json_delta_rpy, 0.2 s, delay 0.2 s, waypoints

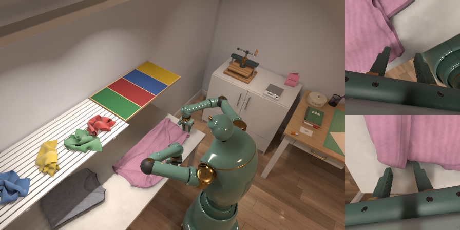R 489 -237 811, -14 -1 -99, 99 9 -14, 40. L 377 133 813, 6 6 -100, -74 -66 -9, 47. Base. Camera -101 987 2302, 37 -61 -70, -81 -58 8

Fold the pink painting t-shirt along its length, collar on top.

{"right": {"position": {"x": -2.1, "y": 0.9, "z": -14.2}, "rotation": {"roll": 0.1, "pitch": -0.2, "yaw": 0.0}, "grip": 0.27}, "left": {"position": {"x": 3.9, "y": 2.5, "z": -17.8}, "rotation": {"roll": -0.5, "pitch": -0.5, "yaw": 0.5}, "grip": 0.28}, "base": {"forward": 0.4, "left": -0.1, "turn_left": 0.0}}
